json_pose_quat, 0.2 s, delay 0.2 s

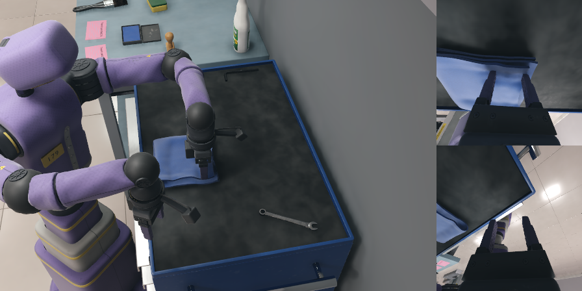R 448 -49 102, 0 0 -100, 26 -96 0, 44. L 406 183 27, 0 0 -100, 64 -76 0, 45. Camera 856 -388 906, -39 55 -74, 83 56 -1
{"right": {"position": [0.448, -0.049, 0.102], "rotation": [0.001, 0.991, 0.132, 0.000], "gripper": 0.044}, "left": {"position": [0.406, 0.183, 0.027], "rotation": [0.001, 0.939, 0.343, 0.000], "gripper": 0.045}}

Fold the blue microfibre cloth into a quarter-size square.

{"right": {"position": [0.449, -0.049, 0.102]}, "left": {"position": [0.410, 0.183, 0.038], "rotation": [-0.001, 0.942, 0.335, 0.013], "gripper": 0.039}}
